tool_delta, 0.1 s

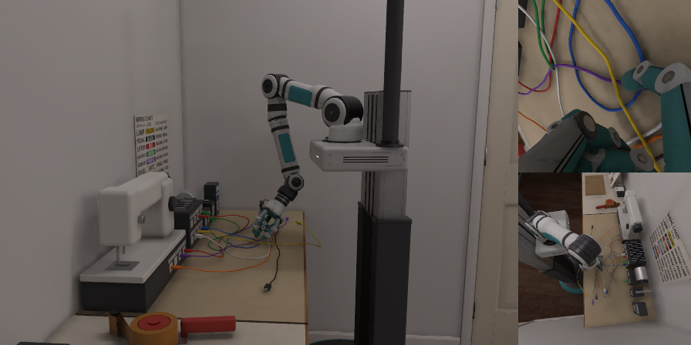R -4 517 1748, -58 74 -35, 80 44 -40, 43, tips 0 25 113, 37 -12 146, -16 -19 80, -23 31 146, -27 -9 146. Base. Camera 561, 0 15 99, 100 0 0

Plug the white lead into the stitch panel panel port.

R499480511510511504500t500503494i500500500m504502513r500500500l500501500 B500500500
